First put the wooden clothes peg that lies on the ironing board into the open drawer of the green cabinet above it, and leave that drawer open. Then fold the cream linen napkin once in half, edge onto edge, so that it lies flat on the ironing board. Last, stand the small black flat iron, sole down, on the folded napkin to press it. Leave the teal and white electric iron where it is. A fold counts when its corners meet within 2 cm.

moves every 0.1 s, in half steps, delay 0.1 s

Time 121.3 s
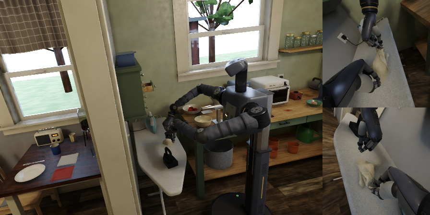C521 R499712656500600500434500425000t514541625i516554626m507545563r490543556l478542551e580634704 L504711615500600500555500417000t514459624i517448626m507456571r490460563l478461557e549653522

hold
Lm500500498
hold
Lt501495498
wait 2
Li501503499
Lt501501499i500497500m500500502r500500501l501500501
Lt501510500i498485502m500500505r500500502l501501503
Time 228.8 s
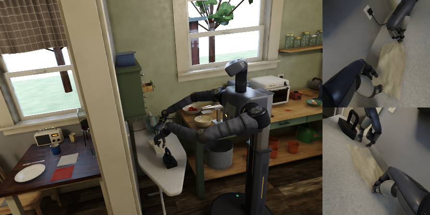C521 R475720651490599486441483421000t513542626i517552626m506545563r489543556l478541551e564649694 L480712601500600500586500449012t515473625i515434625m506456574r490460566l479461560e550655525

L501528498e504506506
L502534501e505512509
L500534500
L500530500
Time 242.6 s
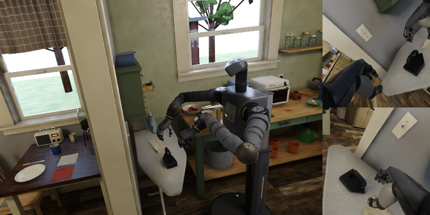C521 R493681576501600501418502443056t515512624i521582625m504582625r488583622l472585609e536639669 L521665517484599500599516502013t515473624i515434625m506456574r490460566l479461560e584635446

R514508436498506504500 L536488426499488502500
R508518462499504502500 L527492451500492500500
R502518486 L513494475
hold
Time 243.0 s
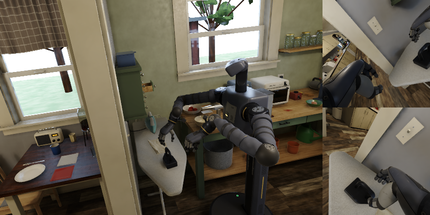C521 R496683564500600500416500446056t515512624i521582625m504582625r488583622l472585609e531642658 L528662502482598498598518510013t515473624i515434625m506456574r490460566l479461560e602633437

R499502502
hold
Rt500501500i500499500m500499500r500499500l500498500 L501500498
R500506496500506500500t500505500i500495500m500495500r500495500l500495500
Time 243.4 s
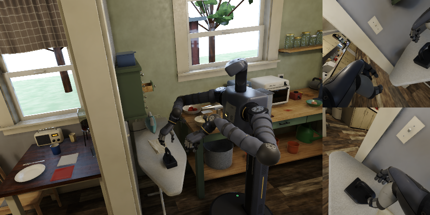C521 R495684564500600500416500446055t515512624i521582625m504582625r488583622l472585609e531643657 L528662502483598498598517510013t515473624i515434625m506456574r490460566l479461560e603633437

R498514495500516500500
R497526492500526500500t500502500i500499500m500499500
R494536489500530500500t500506500i500497500m500499500e493514473
R496546489500526500500t500502500i500498500m500499500
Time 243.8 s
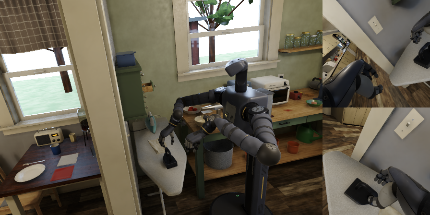C521 R495688563500600500409500458048t515516624i521578625m504578625r488578622l472580609e530645654 L528662502483598498598517510013t515473624i515434625m506456574r490460566l479461560e603633437

R498550495500516500500t500506499i500496499m500497499
R501548498t500498500i501500500m500499500
R499536502i500501500
R499524502
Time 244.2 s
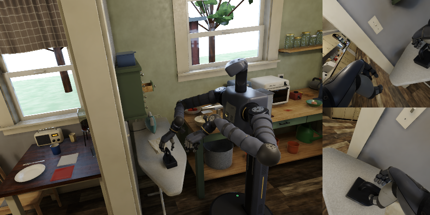C521 R494698561500600500405500467042t515519624i521576625m504576625r488578622l472580609e530649650 L528662502483598498598517510013t515473624i515434625m506456574r490460566l479461560e603633437

hold
hold
hold
Rt500501500m500499500r500499500l500498500
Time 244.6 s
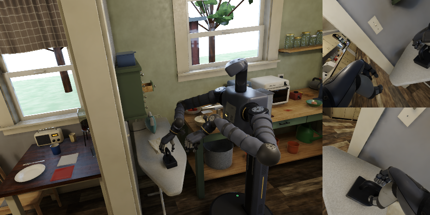C521 R494700562500600500405500467045t515517625i521577625m504577625r488578622l472580609e530651650 L528662502483598498598517510013t515473624i515434625m506456574r490460566l479461560e603633437

Rt500505500i500495500m500495500r500495500l500494500
hold
Rt500505500m500495500r500495500l500494500
Rt500504500i500496500m500495500r500494500l500494500
Rt500504500i500496500m500495500r500494500l500494500
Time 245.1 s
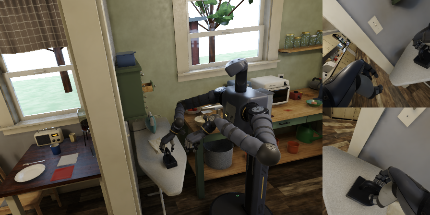C521 R494700562500600500405500467036t515521625i521572625m504572625r488573622l472574609e530651650 L528662502483598498598517510013t515473624i515434625m506456574r490460566l479461560e603633437

Rt500504500i500496500m500495500r500494500l500495500
Rt500505500i500496500m500495500r500494500l501495500
Rt500505500i500496500m500495500r500494500l501495500
Rt500505500i500496500m500495500r500494500l500495500
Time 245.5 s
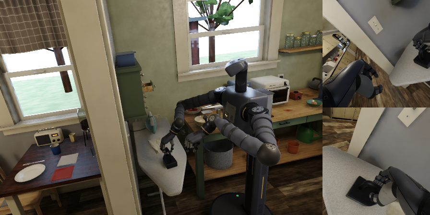C521 R494700562500600500405500467026t515526625i521567625m504566625r488566622l472567609e530651650 L528662502483598498598517510013t515473624i515434625m506456574r490460566l479461560e603633437

Rt500505500i500495500m500495500r500494500l500495500
Rt500505500i500496500m500495500r500494500l500495500
Rt500505500i500495500m500495500r500494500l500495500
R502500501t500505500i500495500m500495500r500499499l501500500
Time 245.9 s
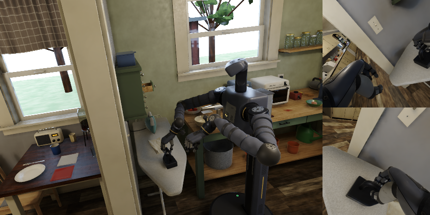C521 R494700562500600500405500467014t515532625i521562625m504560625r488559622l472561609e530651650 L528662502483598498598517510013t515473624i515434625m506456574r490460566l479461560e603633437

Rt500505500i500495500m500495500r500500499l500501500
Rt500501500i500495500m500495500
Ri500495500m500495500
Rt500503499i500499499m500499499
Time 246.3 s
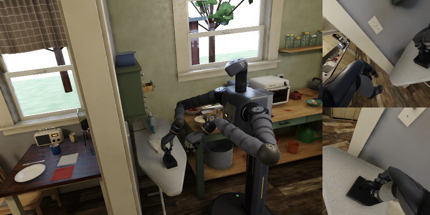C521 R494700562500600500406500467004t515536625i521557626m504554626r488558622l472561609e530651650 L528662502483598498598517510013t515473624i515434625m506456574r490460566l479461560e603633437

Rt501520493i499492496m500497497r500497499l501499500
Rt504533485i499485493m501494496r500496498l501498500
Rt505539478i499481491m501490495r501495498l501497499
R498496499t505536480i499481491r501495498l500496499
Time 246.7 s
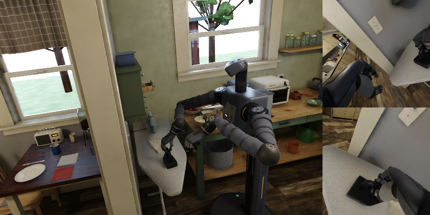C521 R495701562500600500406500467000t515540624i521555625m504552624r487557621l472562610e530651650 L528662502483598498598517510013t515473624i515434625m506456574r490460566l479461560e603633437

Rt505533481m500492496l501495499
R496492498499502502500t505532482l501495499
Rm500494496
Rl501495499
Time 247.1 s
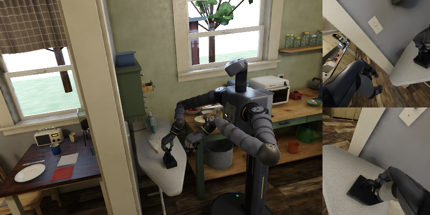C521 R495701562500600500406500467000t516542623i520554624m504550624r488556621l472562609e530651650 L528662502483598498598517510013t515473624i515434625m506456574r490460566l479461560e603633437

R498492499
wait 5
R498472499t504532482m501495497l502494499
R497450503
R491424516t504533480m501493496l501497499
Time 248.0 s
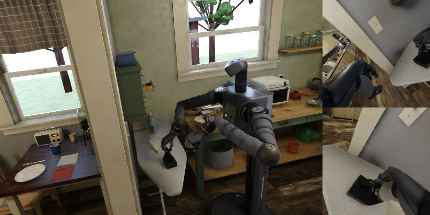C521 R495701562501600501406501467000t516543623i520555624m504550624r488555621l472560609e530651650 L528662502483599498598517510013t515473624i515434625m506456574r490460566l479461560e603633437

R488414536e499452532
R480418568
R472446595
R464470609500502500500
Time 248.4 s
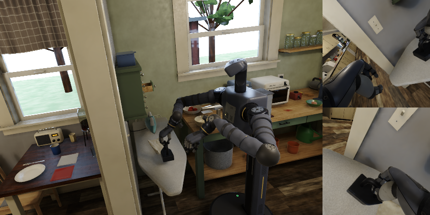C521 R491688569500600500405500468000t517544622i520556625m504550624r488555621l472559609e531644658 L528662502483599498598517510013t515473624i515434625m506456574r490460566l479461560e603633437

R463482611
R463484606e544482573
R466486603e545482566 Le502492501
R469490602e547484561
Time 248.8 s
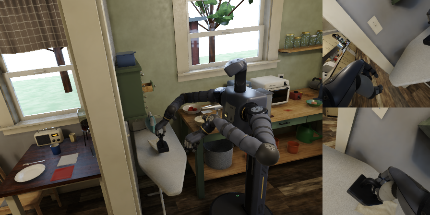C521 R483687593501600500405501468000t517544622i520556625m504550624r488555621l472559609e540641675 L527662503483599498598517510013t515473624i515434625m506456574r490460566l479461560e603633437

R469496602e543486550
R471510588e536492538
R478524569501502503500e526500525
R490530537e515510511
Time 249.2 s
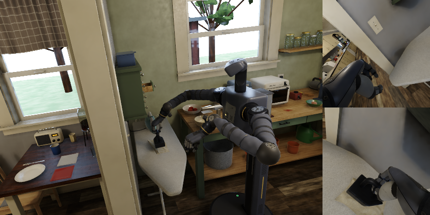C521 R475690615501600500405501468000t517544622i520556625m504550624r488555621l472559609e549640686 L528662502483599498598517510013t515473624i515434625m506456574r490460566l479461560e603632437

R500526509e505510502
R504514495499500502500e499506497
R505504494e497504497
R505494498
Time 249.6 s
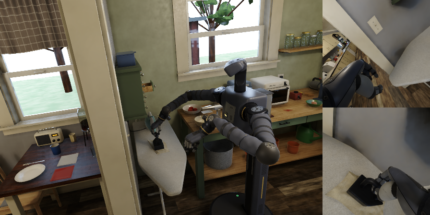C521 R473699620501600500405501469000t517544622i520556625m505550624r488555621l472559609e551642687 L528662502483599498598517510013t515473624i515434625m506456574r490460566l479461560e603632437

hold
hold
hold
L505498498
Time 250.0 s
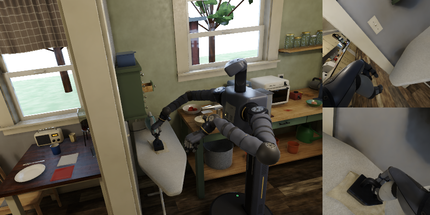C521 R474701620500600500405500469000t517544622i520556625m505550624r488555621l472559609e552643687 L528662502483599498598517510013t515473624i515434625m506456574r490460566l479461560e603632437

R503498497t502525487i500484494m500494497r500498499l501499500
Rt501509496i500494498m500498499r500499500l500499500
Rt500499500i500501500m500501500r500501500l500501500
Rt500498500i500502500m500503500r500503500l500502500
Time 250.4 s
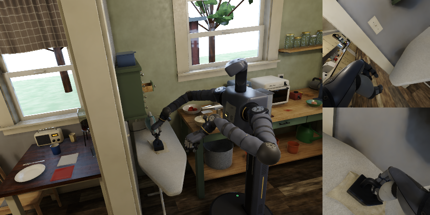C521 R474701620499600500405499469000t518543623i520557625m504550624r488555621l472559609e551643687 L528662502483598498598517510013t515473624i515434625m506456574r490460566l479461560e603632437

R502496501t499498500i500503500m500504500r500504500l500504500
Rt499498500i500504500m500504500r500505500l500505500
R504500502t498487500i500512500m500514500r500513500l499512500
Rt498475500i500520500m500528500r500518501l500515501
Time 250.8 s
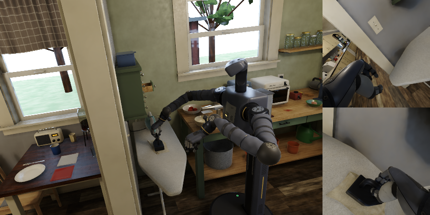C521 R474700620499600500405499469005t517538623i520561625m504556625r488560621l472564609e551643687 L528662502483598498598517510013t515473624i515434625m506456574r490460566l479461560e603632437

Rt498475500i501517500m500523500r500514501l499515501
Rt499485500r500511500l501510500
Rt500496500m500502500
Rt500500501
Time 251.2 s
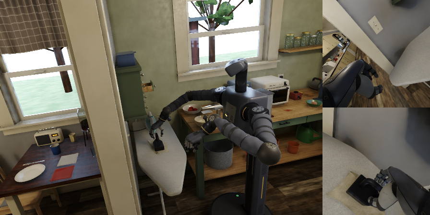C521 R474700620500600500405500469051t515513623i521579625m504580625r488578622l471581610e551643687 L528662502483598498598517510013t515473624i515434625m506456574r490460566l479461560e603632437

Rt500501501m500499501
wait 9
R500496500
R500480500
R502460501
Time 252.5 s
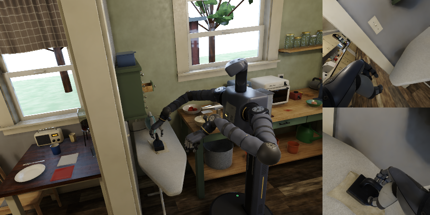C521 R474700620500600500405500469050t515514624i521580625m504579626r488580621l472582609e551643687 L528662502483598498598517510013t515473624i515434625m506456574r490460566l479461560e603632437

R508444501
R520436505
R543434511e525468527
R570442514
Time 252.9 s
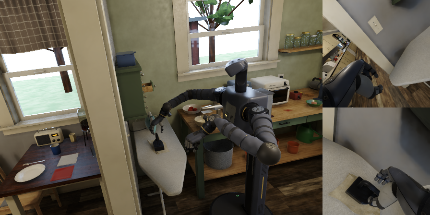C521 R476689620499600500405499469050t515514624i521580625m504579626r488580621l472582609e553639689 L528662502483598498598517510013t515473624i515434625m506456574r490460566l479461560e603632437

R580448517
R576456517
R556468512
R534482507
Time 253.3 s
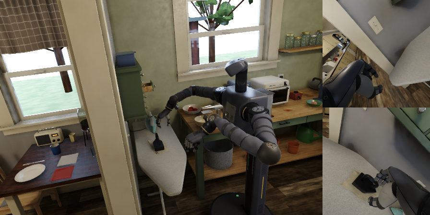C521 R491678623499600500405499469050t515514624i521580625m504579626r488580621l472582609e563633696 L529662502483598498598517510013t515473624i515434625m506456574r490460566l479461560e603632437

R514492502
R504498502
hold
hold
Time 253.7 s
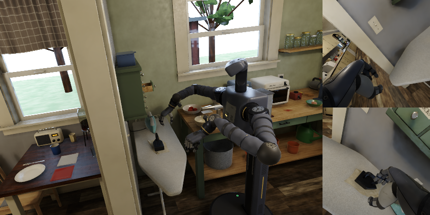C521 R496675624499600500405500469050t515514624i521580625m504579626r488580621l472582609e566632698 L528662502483598498598517510013t515473624i515434625m506456574r490460566l479461560e603632437

R502498516500494500500
R504498535500488500500
R504498559500482500500
R506500575498478499500
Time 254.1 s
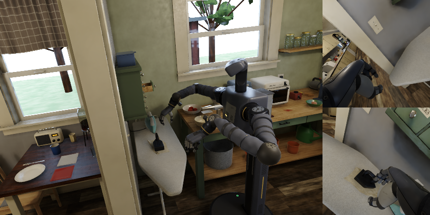C521 R497675629500600500407500463050t515514624i521580625m504579626r488580621l472582609e569631700 L528662502483598498598517510013t515473624i515434625m506456574r490460566l479461560e603632437

R507500578498476499500
R507500571500478500500
R504498554500484500500
R502500534500490500500
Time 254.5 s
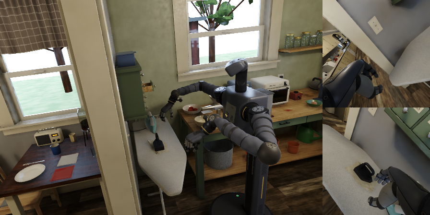C521 R498675645500600500414500449050t515514624i521580625m504579626r488580621l472582609e581628705 L528662502483598498598517510013t515473624i515434625m506456574r490460566l479461560e603632437

R500500515500494500500
hold
hold
hold
R491504487500504500500t500503500i500499501m500499500r500497500l500498500
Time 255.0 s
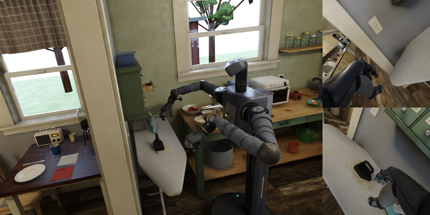C521 R498675648500600500416500446050t515514624i521580625m504579626r488580621l472582609e584627706 L528662502483598498598517510013t515473624i515434625m506456574r490460566l479461560e603632437

R476508470500508500500t501512499i500495500m500497499
R460512451500512500500t500504500i500498500m500498500
R447516437502516501500t501513498i500493499m500495499
R440518429502518501500t499495500i500501500m500500501e416522462
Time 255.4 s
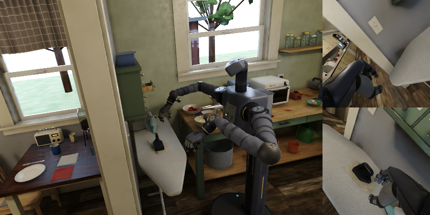C521 R493676642500600499413500450040t516522624i521576625m504577625r488577621l472580609e577629704 L529662502483598498598517510013t515473624i515434625m506456574r490460566l479461560e603632437

R438518424500520500500i500501500
R438518424500520500500m500502500
R443526428500518500500
R460546451501512503500
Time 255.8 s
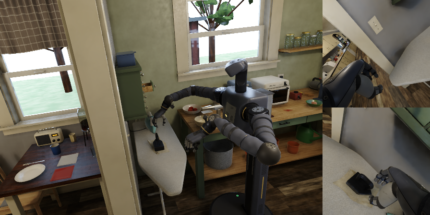C521 R480680627500600500407500463044t515518624i521576625m504577626r488577621l472580609e558634694 L528662502483598498598517510013t515473624i515434625m506456574r490460566l479461560e603632437

R480564476501508503500
R494566493
R500556500
R501544503
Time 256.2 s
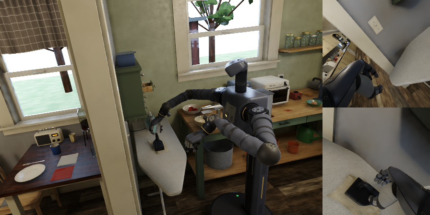C521 R474692619500600500405500469045t515517624i521577625m504577625r488577621l472580609e551640687 L528662502483598498598517510013t515473624i515434625m506456574r490460566l479461560e603632437

R502534501
R500518500
hold
hold
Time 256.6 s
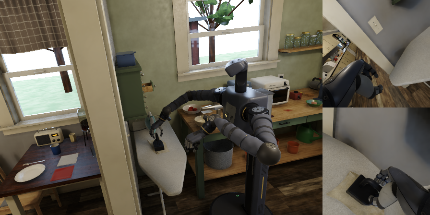C521 R474700620500600500405500469045t515517624i521577625m504577625r488577621l472580609e551642687 L528662502483598498598517510013t515473624i515434625m506456574r490460566l479461560e603632437

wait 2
Rt500504500i500496500m500496500r500496500l500496500
Rt500505500
Ri500495500m500496500r500496500l500496500
Rt500504500i500496500m500496500r500496500l500496500
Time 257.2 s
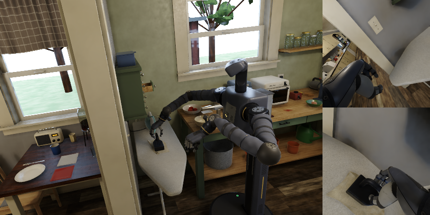C521 R474700620500600500405500469038t515521624i521573625m504574625r488574621l472576609e551642687 L528662502483598498598517510013t515473624i515434625m506456574r490460566l479461560e603632437

Rt500503500i500496500m500496500r500496500l500495500
Rt500503500i500496500m500496500r500496500l501495500
Rt500503500i500496500m500496500r500496500l501495500
Rt500503500i500496500m500496500r500496500l500495500
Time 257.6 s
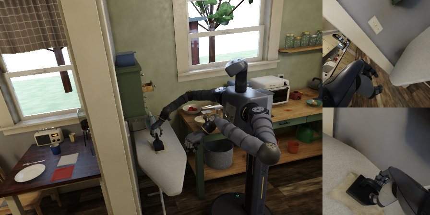C521 R474700620500600500405500469030t515524624i521568625m504569625r488569621l472571609e551642687 L528662502483598498598517510013t515473624i515434625m506456574r490460566l479461560e603632437

Rt500504500i500496500m500496500r500496500l500495500
Rt500504500i500496500m500496500r500496500l500495500
Rt500504500i500496500m500496500r499496500l500494500
Rt500504500i500496500m500496500r499496500l500494500
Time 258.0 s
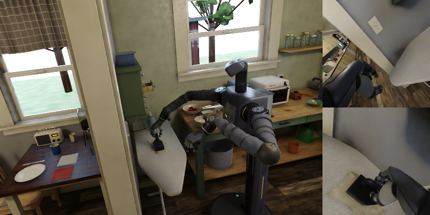C521 R474699620499600500405500469021t515528624i521563625m504564625r488564621l472565609e552642687 L528662502483598498598517510013t515473624i515434625m506456574r490460566l479461560e603632437

Rt500504500i500496500m500496500r500496500l500494500
Rt500504500i500495500m500496500r500496500l500494500
Rt500504500i501500500m500496500r500496500l500494500
Rt500504500i500501500m500495500r500496500l500495500
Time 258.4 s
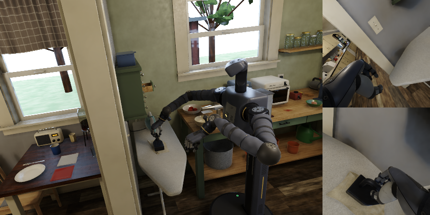C521 R474700620499600500405500469012t515533624i521560626m504559625r487559621l472557610e551642687 L528662502483598498598517510013t515473624i515434625m506456574r490460566l479461560e603632437

Rt500504500m500495500r500495500l501499500
Rt500504500m500495500r501500500
Rt500504500m499500500r500501500
Rt500505500
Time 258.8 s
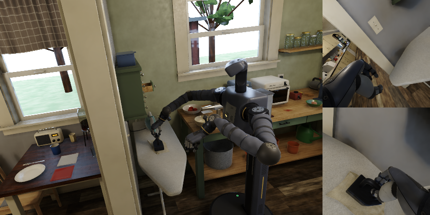C521 R474700620500600500405500469006t515537624i521561626m504555626r488557622l472556610e551642687 L528662502483598498598517510013t515473624i515434625m506456574r490460566l479461560e603632437

R503500499t500507498i500495499m500497499r500499499l501498499
Rt502520491i500487496m501491496r500497499l501497499
Rt505533482i499480492m501487494r501495498l502496499
Rt506535480i499480491m501489494l503496499
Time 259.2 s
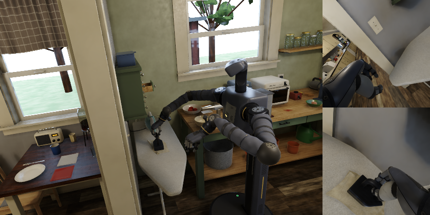C521 R474700621500600500405500469000t515542623i521558625m504552625r487557621l471555609e552643687 L528662502483598498598517510013t515473624i515434625m506456574r490460566l479461560e603632437

Rt505532481i499480491r501496499l503496498
Rt504530483l504495498
Rt502530483m500494497
Ri494483492l501496499
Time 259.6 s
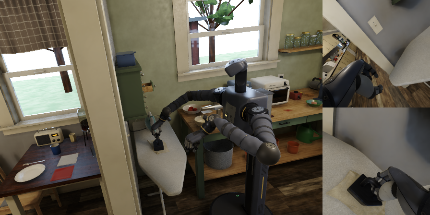C521 R474701620500600501405500469000t519544622i526556624m504548623r488553620l473555609e552643687 L528662502483599498598517510013t515473624i515434625m506456574r490460566l479461560e603632437

hold
hold
Rt501529483i499482492r500498499l503495498
hold
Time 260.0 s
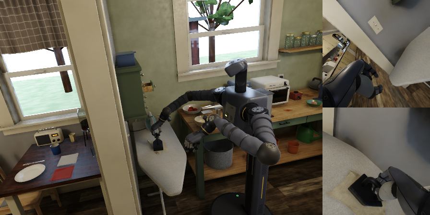C521 R474701620500600501405500469000t517545622i520557624m503548623r488553620l471554609e551643687 L528662502483599498598517510013t515473624i515434625m506456574r490460566l479461560e603632437

hold
Rt499530483m501497498
hold
hold
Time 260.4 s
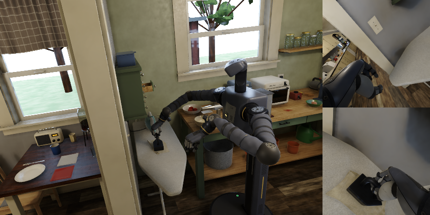C521 R474701620500600501405500469000t520544622i527555624m504547623r488552620l474555609e551643687 L528662502483599498598517510013t515473624i515434625m506456574r490460566l479461560e603632437

hold
R503470497t497530483i493482492m500498499
R503454499
R499442508497510501500t501532481i493485494m501494497l499498499
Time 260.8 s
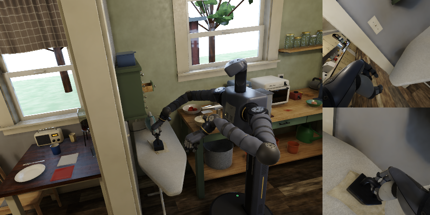C521 R474700620501600501405501469000t520544623i527555624m504548623r488553620l474556609e551643687 L528662502483599498598517510013t515473624i515434625m506456574r490460566l479461560e603632437

R500446520499520502500
R502446529499528502500e507480510
R501462536499532502500i497482492e506486507
R501480531499530502500e505494504
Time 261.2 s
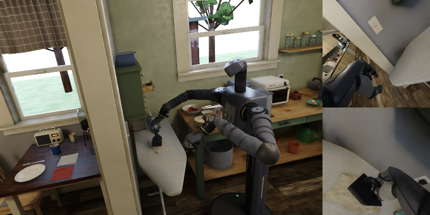C521 R473692625501600500401500485000t518545622i521558625m505548624r488552620l472555609e552640688 L528662502483599498598517510013t515473624i515434625m506456574r490460566l479461560e603632437

R503498523502522501500e505500504
R502500514501512503500e505498504
R504502506e502502501
R507502503e502502501
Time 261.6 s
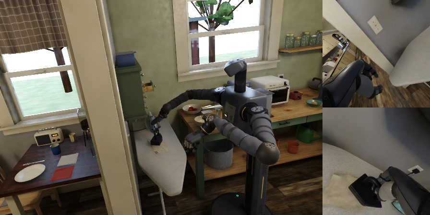C521 R473695630500600500400500499000t518546622i518558624m505548624r488552620l472554608e554640689 L528662502483599498598517510013t515473624i515434625m506456574r490460566l479461560e603632437

R507504503e502502501
R506502505e504504502
R505502504e502502501
R504494502e500498500
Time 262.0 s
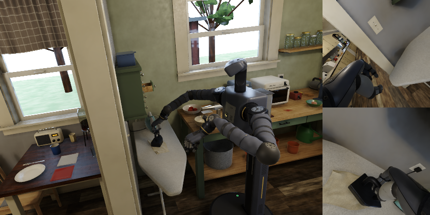C521 R473700631500600500400500498000t518546622i518558624m505548624r488552620l472554608e554641689 L528662502483599498598517510013t515473624i515434625m506456574r490460566l479461560e603632437

Re500498500
hold
hold
hold
